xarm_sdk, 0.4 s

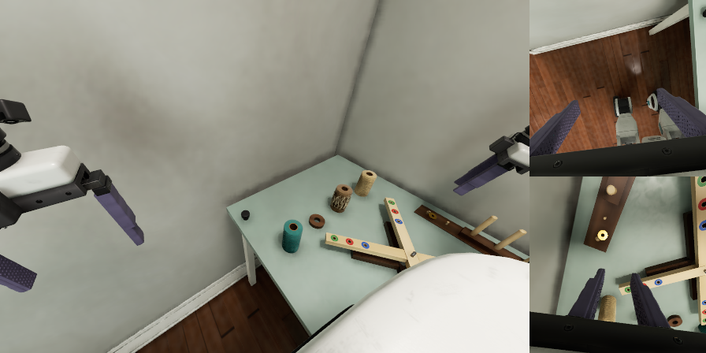R 192 -774 193, 23 8 -97, -30 96 1, 43. L 398 130 296, 0 0 -100, 0 -100 0, 128. Base. Head -30 39. Camera 144 -43 563, 67 -39 -63, -50 -87 0
right.set_servo_cartesian([192.1, -773.8, 193.2, 179.5, 14.1, -162.9])
right.set_gripper_position(284)
left.set_servo_cartesian([398.5, 130.5, 295.8, 179.9, 0.1, 0.0])
left.set_gripper_position(850)
base.move(0.0, 0.0, 0.0)
head.move(-29.9, 39.2)

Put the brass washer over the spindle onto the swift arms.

right.set_servo_cartesian([195.3, -814.3, 137.3, 180.0, 17.4, -188.9])
left.set_servo_cartesian([398.5, 130.3, 296.6, 180.0, 0.0, 0.0])
